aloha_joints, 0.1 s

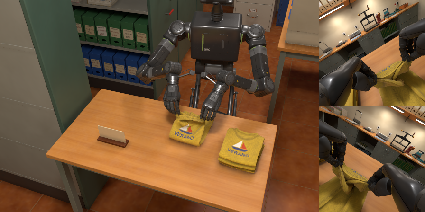R joints 58 30 -39 108 30 -85 52, 587 -132 126, 21 20 -96, 98 -6 20, 0, tips 13 44 123, 21 52 126, 3 52 126, -13 47 122, -27 49 109. L joints 65 14 -43 92 33 -78 38, 611 0 129, 14 -25 -96, -95 25 -20, 0, tips 16 -38 125, 22 -49 125, 4 -49 125, -12 -46 121, -28 -49 109. Torso joints 217. Base. Camera 1889 119 1260, -75 -20 -64, -22 98 -5
[1.128, 0.239, -0.750, 1.606, 0.581, -1.354, 0.660, 0.00, 0.016, -0.038, 0.125, 0.022, -0.049, 0.125, 0.004, -0.049, 0.125, -0.012, -0.046, 0.121, -0.028, -0.049, 0.109, 1.019, 0.523, -0.674, 1.886, 0.521, -1.487, 0.901, 0.00, 0.013, 0.044, 0.123, 0.021, 0.052, 0.126, 0.003, 0.052, 0.126, -0.013, 0.047, 0.122, -0.027, 0.049, 0.109, 0.217, 0.000, 0.000, 0.000]

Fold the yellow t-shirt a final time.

[1.130, 0.238, -0.750, 1.599, 0.582, -1.350, 0.658, 0.00, 0.018, -0.061, 0.115, 0.019, -0.035, 0.119, 0.004, -0.044, 0.122, -0.012, -0.046, 0.121, -0.028, -0.049, 0.109, 1.020, 0.521, -0.674, 1.879, 0.521, -1.483, 0.898, 0.00, 0.018, 0.061, 0.116, 0.020, 0.037, 0.120, 0.004, 0.043, 0.122, -0.013, 0.048, 0.122, -0.027, 0.049, 0.109, 0.217, -0.036, 0.008, 0.000]
